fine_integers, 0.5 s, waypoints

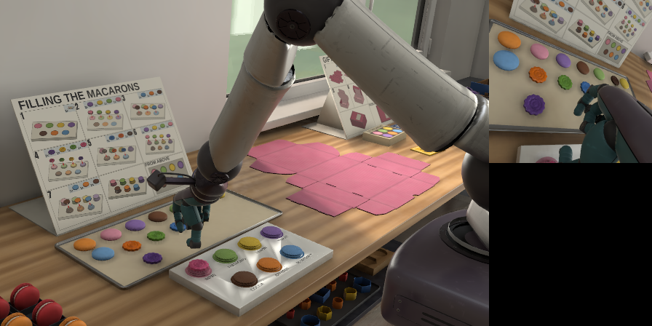R 594 53 55, 0 0 -100, 89 -46 0, 29, tips 16 17 107, 16 77 107, 6 44 74, -10 40 65, -22 39 60. Camera -111 797 599, 57 -74 -34, -77 -63 7
59365,5260,5515,-26845,-16292,-24,2879,1580,1671,10663,1601,7721,10733,647,4379,7377,-983,3969,6505,-2168,3917,5974

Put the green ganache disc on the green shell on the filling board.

70455,1898,3578,-27458,-15341,0,2818,1570,1644,10648,1577,7713,10734,649,4380,7388,-983,3992,6634,-2148,3916,5984
